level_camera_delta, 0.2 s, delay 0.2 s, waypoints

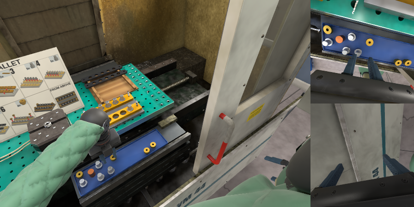R 513 843 404, -47 58 67, 36 81 -45, 110. L -204 632 362, 0 100 0, 83 0 56, 32. Base. Camera 1568, -3 70 72, 100 4 0

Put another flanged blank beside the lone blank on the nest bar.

R500501501500500500500 L494523485499501500500 B500500500
